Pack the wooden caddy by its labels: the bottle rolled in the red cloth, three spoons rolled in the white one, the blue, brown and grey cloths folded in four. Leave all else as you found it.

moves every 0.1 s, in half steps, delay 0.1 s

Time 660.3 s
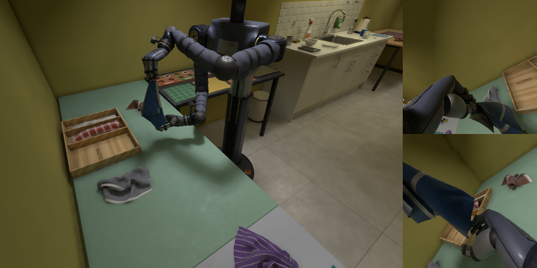C538 R448649463430518431430500571029t515524625i521567625m504568625r488569621l472572609e504640556 L446582462490594467559532574000t514463626i520450625m504453625r487453621l472452609e525564445

Rt500505500i500495500m500495500r500495500l500495500
Rt499505500i500495500m500495500r500495500l500495500
Rt499505500i500495500m500495500r500495500l500495500
Rt500505500i500495500m500495500r500495500l500495500
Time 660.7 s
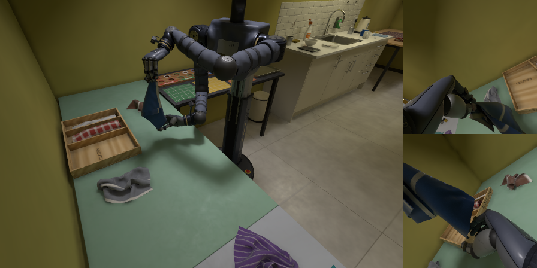C538 R448649463430518431430500571015t515530625i521560626m504561625r488562622l472565609e504640556 L446582462490594467559532574000t514463626i520450625m504453625r487453621l472452609e525564445

Rt500506500i500494500m500495500r500495500l500494500
Rt500506500i500494500m500495500r500495500l500494500
Rt500506500i500494500m500495500r500495500l500494500
Rt500506500i500494500m500495500r500495500l500494500
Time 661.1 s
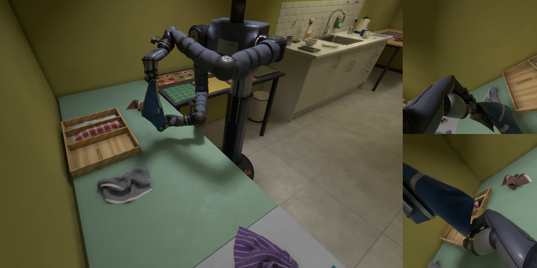C538 R448649463430518431430500571002t515537625i521554626m504554626r488555622l472558609e504640556 L446582462490594467559532574000t514463626i520450625m504453625r487453621l472452609e525564445

Rt500506500i500494499m500495500r500495500l501494500
Rt500507499i500494498m500494499r500495500l501494500
Rt500508499m500495500r500495500l500495500
Rt501508497i500494498m500499499
